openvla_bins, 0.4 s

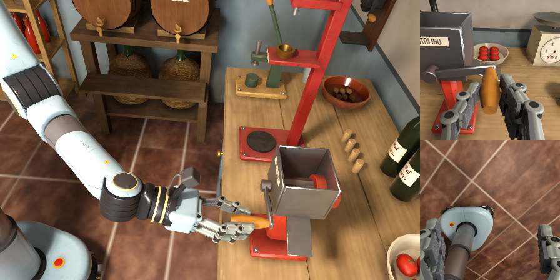R -569 376 378, -7 70 71, -74 44 -51, 104. L 66 152 586, 95 24 19, -4 72 -70, 25. Camera 1631, 7 -70 -71

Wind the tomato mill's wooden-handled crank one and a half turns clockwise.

128 128 128 128 128 128 255 125 153 189 128 128 129 3
